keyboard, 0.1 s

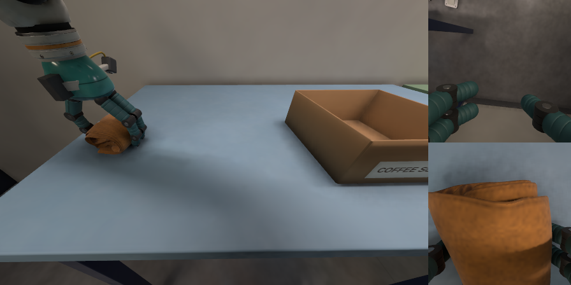R -210 170 251, 1 99 11, 99 0 -11, 82, tips 0 -50 146, 12 48 147, -12 49 147. L -513 -14 157, 0 100 0, -100 0 -9, 41, tips 0 29 146, 12 -28 147, -12 -28 146. Base. Head 9 37. Camera 189, 0 61 80, 100 0 0

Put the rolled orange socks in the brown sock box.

R> x14 thumb 0 3 0 index 0 -4 0 middle 0 -3 0
